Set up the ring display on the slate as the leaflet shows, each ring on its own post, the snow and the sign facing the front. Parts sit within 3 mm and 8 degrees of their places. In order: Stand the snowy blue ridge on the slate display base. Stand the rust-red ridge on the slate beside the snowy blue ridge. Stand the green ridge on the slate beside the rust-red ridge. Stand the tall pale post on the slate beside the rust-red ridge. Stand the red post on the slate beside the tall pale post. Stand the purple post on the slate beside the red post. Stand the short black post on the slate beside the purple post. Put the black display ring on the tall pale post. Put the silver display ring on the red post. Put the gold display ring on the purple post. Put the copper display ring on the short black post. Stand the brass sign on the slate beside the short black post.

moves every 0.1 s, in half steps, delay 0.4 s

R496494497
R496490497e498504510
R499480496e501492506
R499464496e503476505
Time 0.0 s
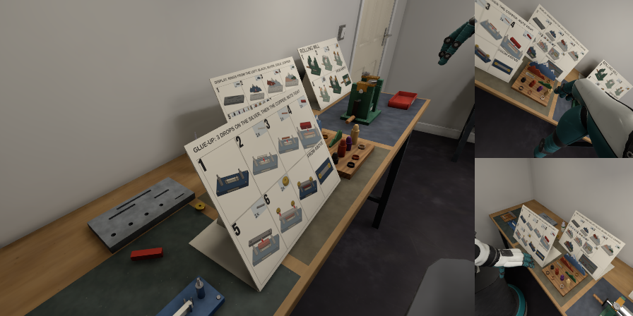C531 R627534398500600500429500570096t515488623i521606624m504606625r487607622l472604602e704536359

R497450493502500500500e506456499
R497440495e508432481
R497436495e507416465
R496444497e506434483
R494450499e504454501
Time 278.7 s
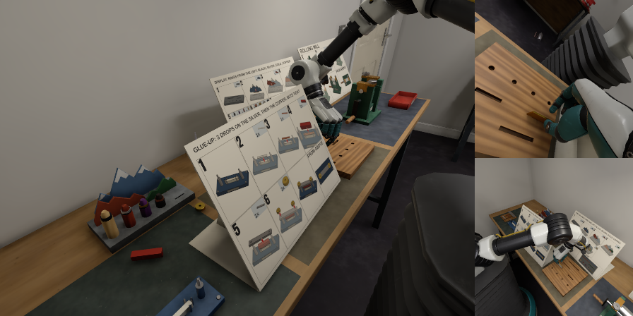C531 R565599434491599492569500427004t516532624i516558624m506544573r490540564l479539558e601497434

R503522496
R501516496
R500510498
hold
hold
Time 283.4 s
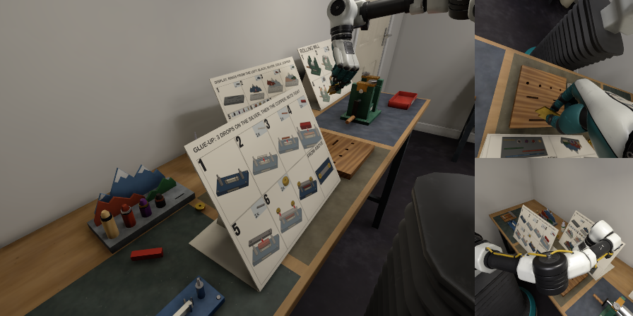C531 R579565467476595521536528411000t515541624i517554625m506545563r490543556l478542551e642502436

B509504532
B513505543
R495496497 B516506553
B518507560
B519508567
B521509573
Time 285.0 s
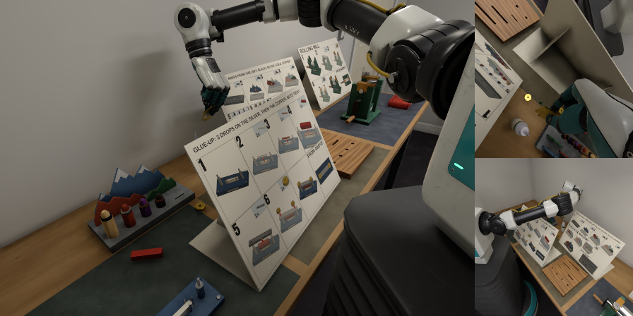C531 R475565418469595504579528446000t515541624i517554625m506545563r490543556l478542551e544501428

B506502522
B503501510
hold
Rt503510496
hold
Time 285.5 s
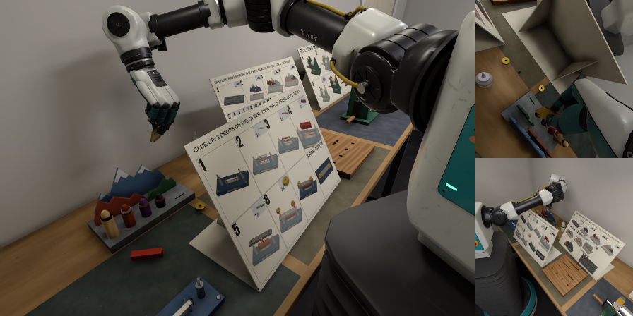C531 R449565391468595498588528461000t515541624i517554625m506545563r490543556l478542551e516502414

hold
hold
R505516495502506498500
R509538494503514496500
R514562491503522495500
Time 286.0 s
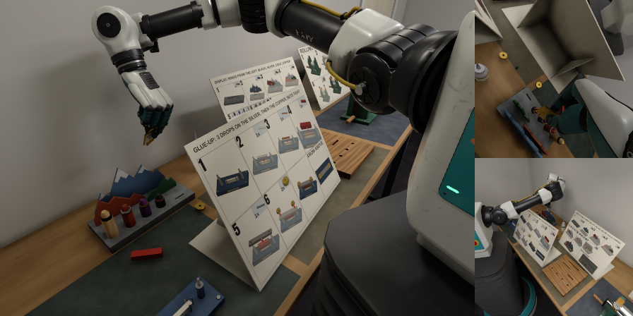C531 R448565389468595497588529463000t516541624i517554625m506545563r490543556l478542551e513501412

R518576489506526493500
R525582489506530493500
R529580487506532493500
R531572486504530493500
R531566486504528493500
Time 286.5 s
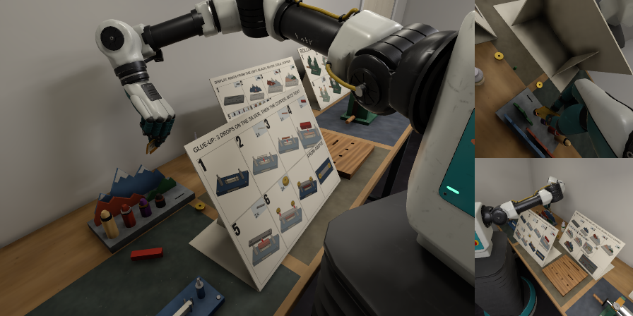C531 R449575388471596503585527454000t516541624i517554625m506545563r490543556l478542551e513506413

R527556489503522495500
R520546490501516496500
R511534494500508498500
R507526497
R502514498
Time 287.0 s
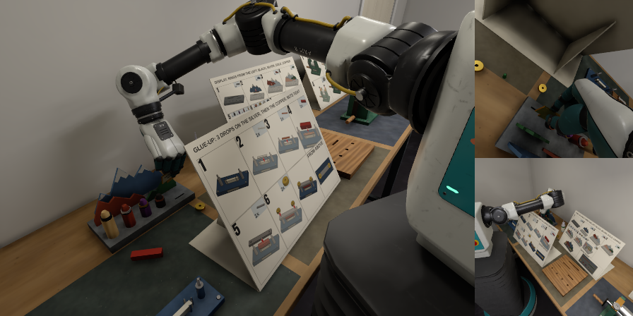C531 R457595385480597513571524434000t516541624i517554625m506545563r490543556l478542551e514515415

R500502498500500500500
hold
hold
hold
R504498501502498502500
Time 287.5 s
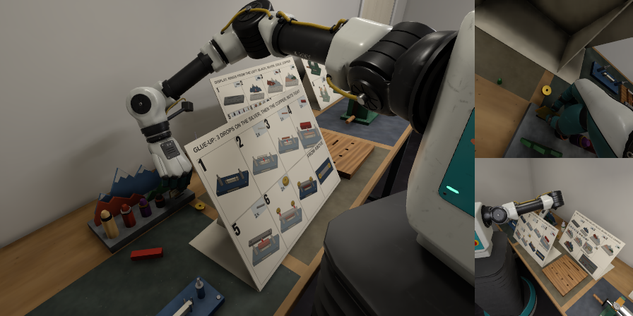C531 R459603385482597515568523431000t516541624i517554625m506545563r490543556l478542551e512515414

R506500501504496503500
R506502501504496501500
R504502499
R502502498
hold
R502498498
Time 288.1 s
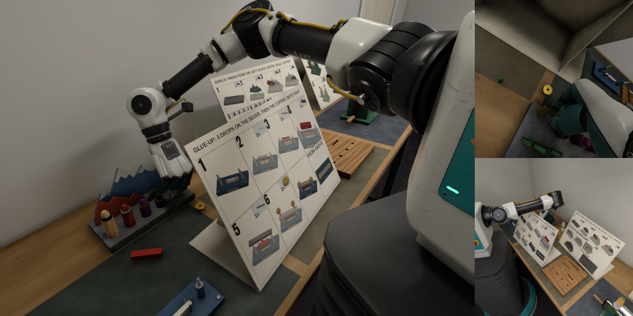C531 R459603385481597516569525432000t516541624i517554625m506545563r490543556l478542551e512515414

R505498497
R505498495
R505496495498500498500
R500496500490502488500
R493496505482504478500
